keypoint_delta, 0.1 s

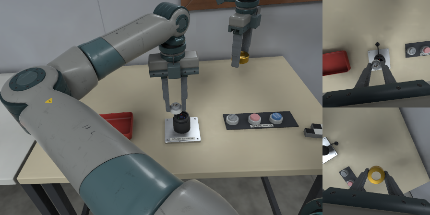R 241 435 793, 0 100 0, 63 0 77, 57. L 6 465 592, 0 100 0, 100 0 0, 36. Camera 563, -5 62 78, 100 8 0

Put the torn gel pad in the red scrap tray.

R500499500506501507493500492 L440494504490501500509501500
